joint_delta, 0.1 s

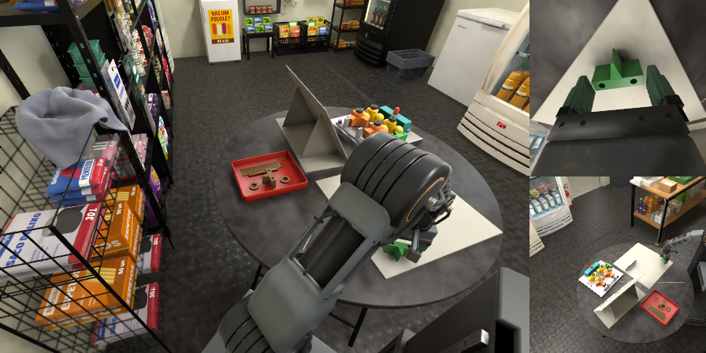R joints 109 33 101 0 46 -41, -91 -444 49, 0 0 -100, 93 37 0, 82. Torso joints 379. Base. Head -54 43. Camera -12 99 673, 43 -60 -68, -81 -58 0

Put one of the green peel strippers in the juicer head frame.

R498505502500493502510 B500500500 E501500
